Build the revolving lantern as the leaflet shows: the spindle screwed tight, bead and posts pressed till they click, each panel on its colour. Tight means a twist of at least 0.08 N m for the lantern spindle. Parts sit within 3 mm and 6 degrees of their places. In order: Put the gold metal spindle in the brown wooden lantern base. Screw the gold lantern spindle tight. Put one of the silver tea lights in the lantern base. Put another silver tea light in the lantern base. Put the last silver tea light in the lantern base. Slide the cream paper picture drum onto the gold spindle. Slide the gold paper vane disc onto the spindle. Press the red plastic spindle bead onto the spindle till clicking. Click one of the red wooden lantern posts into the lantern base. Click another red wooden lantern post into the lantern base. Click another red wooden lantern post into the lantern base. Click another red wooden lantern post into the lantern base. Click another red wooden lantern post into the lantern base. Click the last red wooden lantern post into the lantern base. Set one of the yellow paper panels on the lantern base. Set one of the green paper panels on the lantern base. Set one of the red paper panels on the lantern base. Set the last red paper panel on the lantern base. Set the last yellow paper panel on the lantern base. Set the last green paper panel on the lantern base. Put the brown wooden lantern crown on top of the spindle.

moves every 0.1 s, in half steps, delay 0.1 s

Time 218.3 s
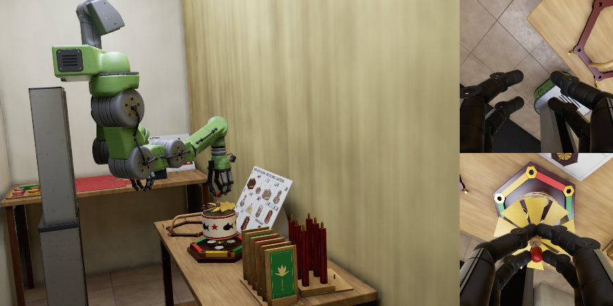C508 R488600690500600499574500432000t518495646i518506646m482514646r482487646e447550626 L395609781499600499589500453030t518523647i518477647m482477647r482523647e392560705

R500498497
hold
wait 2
R497502498
R497508498
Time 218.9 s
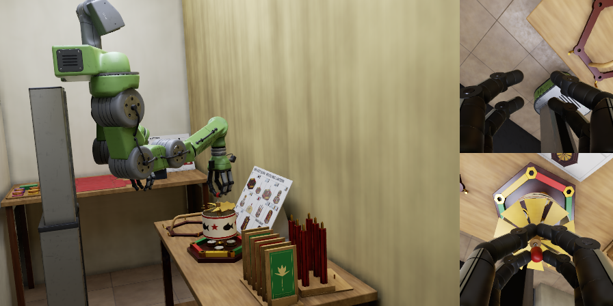C508 R488600690500600499574500432000t518495646i518506646m482514646r482487646e447550626 L395609781499600499589500453030t518523647i518477647m482477647r482523647e392560705

R498510496
R498508496
R500508497
R500510497
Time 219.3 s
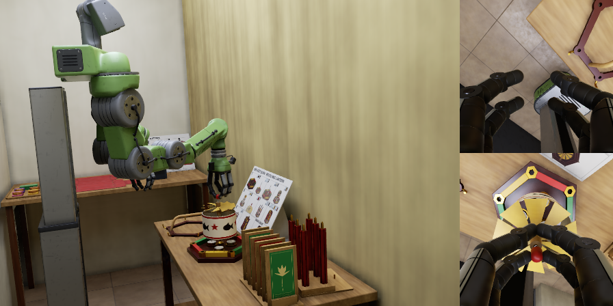C508 R488602690500600499574500432000t518495646i518506646m482514646r482487646e447551626 L395609781499600499589500453030t518523647i518477647m482477647r482523647e392560705

R500508497
R498506499
R498504499
hold
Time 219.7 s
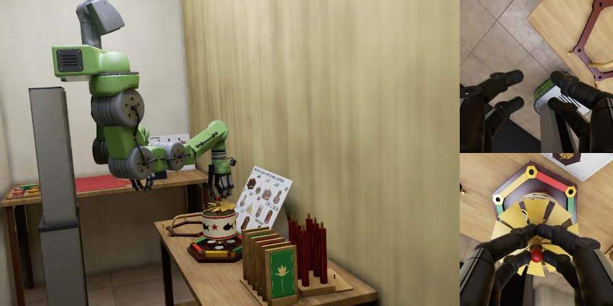C508 R488604690500600499574500432000t518495646i518506646m482514646r482487646e447552626 L395609781499600499589500453030t518523647i518477647m482477647r482523647e392560705

hold
R498502496
R496506495
R496506495
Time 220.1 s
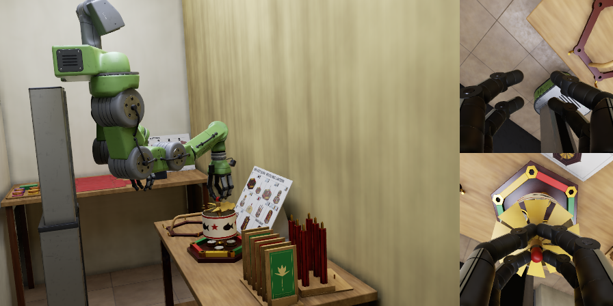C508 R488605690500600499574500432000t518495646i518506646m482514646r482487646e447553625 L395609781499600499589500453030t518523647i518477647m482477647r482523647e392560705

R498506496
R498508496
R498508496
R498508496
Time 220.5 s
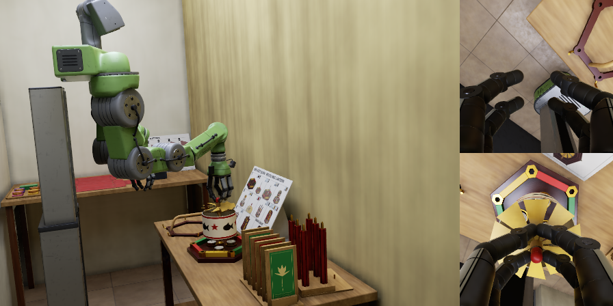C508 R487605690500600500574500432000t518495646i518506646m482513646r482487646e447553625 L395609781499600499589500453030t518523647i518477647m482477647r482523647e392560705

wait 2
R498504496t500506497i500491496m500491497r500510497
R498502496t500505498i500493497m500493498r500507498
R499498497t500504498i500494497m500495498r500506498
R498496499t500503499i500495498m500496499r500505498
R498494499t500502499i500496499r500504499
